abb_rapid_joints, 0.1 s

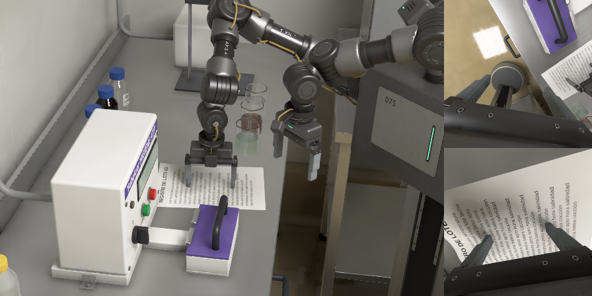R joints -54 140 34 115 -52 13 104, 473 -357 13, 0 0 -100, -78 62 0, 110. L joints 148 -14 -129 91 -30 54 -155, 451 -60 219, 0 0 -100, 0 -100 0, 110. Torso joints 684. Camera 1493 999 1135, -53 -68 -51, -80 60 3
T_ROB_R: MoveAbsJ [-53.5,139.6,34.3,114.8,-52.1,12.9,103.6], vmax, fine, tool0;
T_ROB_R: g_MoveTo 109.9;
T_ROB_L: MoveAbsJ [147.6,-13.7,-129.2,90.9,-29.6,54.3,-154.7], vmax, fine, tool0;
T_ROB_L: g_MoveTo 110.0;
Set_torso [684.3];

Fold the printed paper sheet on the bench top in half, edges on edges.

T_ROB_R: MoveAbsJ [-53.8,138.8,33.9,116.9,-51.8,11.0,104.4], vmax, fine, tool0;
T_ROB_R: g_MoveTo 110.0;
T_ROB_L: MoveAbsJ [147.7,-13.9,-129.2,90.6,-29.7,54.6,-154.7], vmax, fine, tool0;
Set_torso [683.1];
